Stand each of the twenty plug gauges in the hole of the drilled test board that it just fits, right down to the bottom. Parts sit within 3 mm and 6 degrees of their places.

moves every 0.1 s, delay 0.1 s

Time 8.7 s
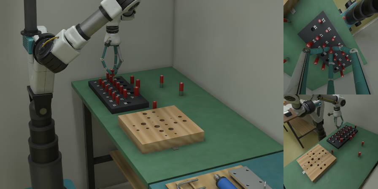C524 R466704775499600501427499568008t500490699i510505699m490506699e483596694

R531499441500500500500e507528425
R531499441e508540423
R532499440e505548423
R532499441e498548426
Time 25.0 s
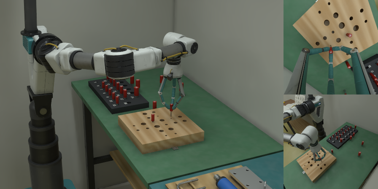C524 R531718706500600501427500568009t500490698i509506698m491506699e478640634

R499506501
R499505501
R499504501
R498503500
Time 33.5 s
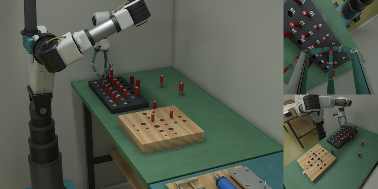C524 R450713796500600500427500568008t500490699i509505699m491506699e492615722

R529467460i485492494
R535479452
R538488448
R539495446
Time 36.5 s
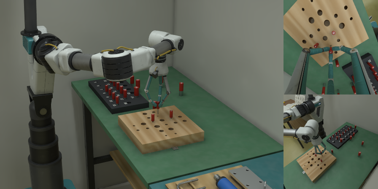C524 R516717711500600500427500568008t500490699i509506699m491506699e477641633

R499505501
R499504500
R499504501
R499503501
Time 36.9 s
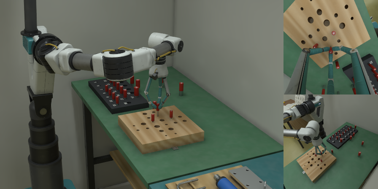C524 R516719711500600499427500568008t500490699i509506699m491505699e477641633

R498502501
hold
hold
hold
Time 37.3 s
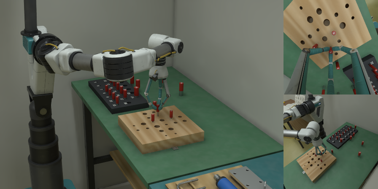C524 R516720712500600499427500568008t500490699i509506699m491505699e477641633

R499502500
R499506500
R499509500
R498509501
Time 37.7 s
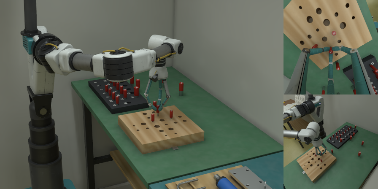C524 R516722711500600499427500568008t500490699i509506699m490505699e477642633

R498507501
R498505501
R499503500
hold
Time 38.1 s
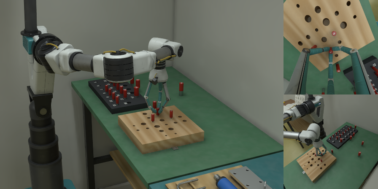C524 R516724711500600499427500568008t500490699i509506699m490505699e477643633

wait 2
Rt500505498i492496497m509494496
R498499501t500499500i500500501m500500501
Ri501500500m499500500
Rt500499500i501501500m499501500
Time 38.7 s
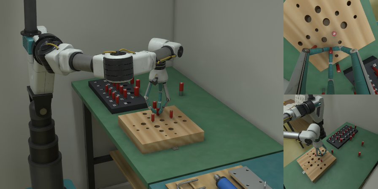C524 R516724711500600499427500568011t500488699i510507699m489506700e477643633

Rt500498500i502501499m499501499
R499497500t500497500i502501500m498501500
R499492500i502501500m498501500
R499485501t500498500i502501500m498501500
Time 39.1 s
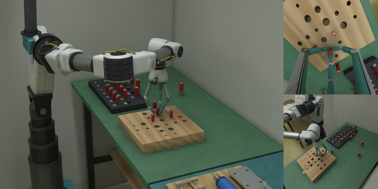C524 R516724711500600499427500568016t500486699i512508699m488507699e477643633

R498477502t500498500i502501500m498501500
R496471505
R488470514t500498501i501500501e502488505
R479474525i501500501e506485510
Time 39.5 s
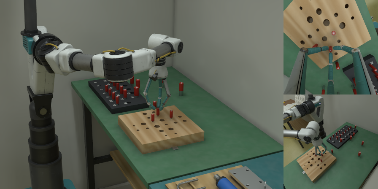C524 R516717712500600499427500568020t500484699i514509699m485508699e477640633

R468483538e512484517
R461490548e517483524
R456495553
R454497555
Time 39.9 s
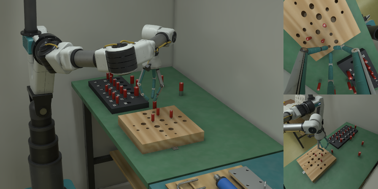C524 R506712724500600499427501568022t500482700i515509700m485508699e483634642

R454499555
R454499555e522483544
R455499555e521483549
R454499555501500500500e519483554
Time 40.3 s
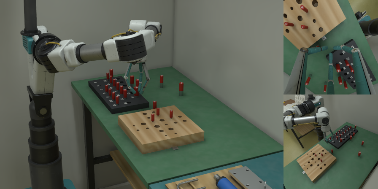C524 R491712742500600499427501568022t500482700i515509700m485508699e491627658

R454499555e517484556
R454499555e514484560
R454500555
R455501555
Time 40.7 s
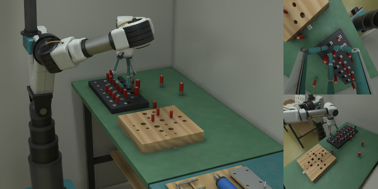C524 R474712762501600499427501568022t500482700i515509700m485508699e496621680

R455505555
R456508552
R461512546
R468514538
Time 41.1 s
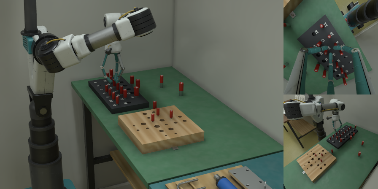C524 R459714780500600499427501568022t500482700i515509700m485508699e496619704

R478515525
R487514514
hold
R498504502
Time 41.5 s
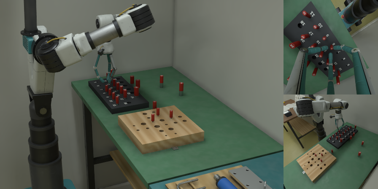C524 R454719786500600499427501568022t500482700i515509700m485508699e496620713

R499501501501500500500
hold
hold
hold
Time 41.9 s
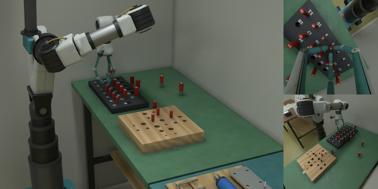C524 R454719787500600500427500568022t500482700i515509700m485508699e496621713

R498503500
R498507500e501502500
R498515500e502505502
R499519500
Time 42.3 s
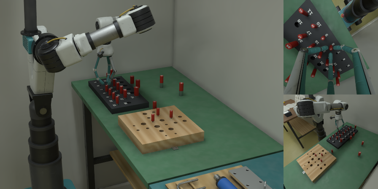C524 R454722786500600500427500568022t500482700i515509700m485508699e496621714

R498518501
R499514500
hold
hold
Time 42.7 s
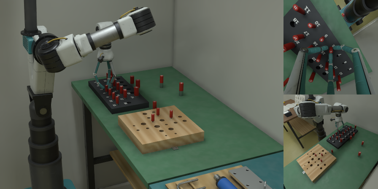C524 R454727786500600500427500568022t500482700i515509700m485508699e497624715

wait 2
R499500501t500506500i495497500m504498501
R499501501
Rt500506500i495497500m504498500
Rt500502499i497498499m503498499
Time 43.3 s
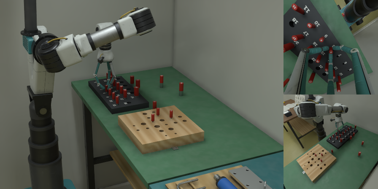C524 R454728786500600500427500568013t500488700i511506700m488507700e497624715

Rt500507497i491495496m509495496
R498498500t500511495i485491493m515491493
R498492500t500513495i483490492m518490492
R499484500
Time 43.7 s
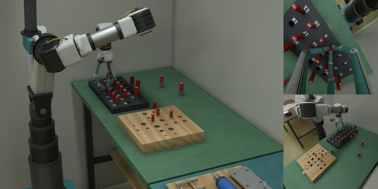C524 R454727786500600500427500568009t500490698i509505699m490506699e497624715

R499470500
R500458498
R505450490
R510450480
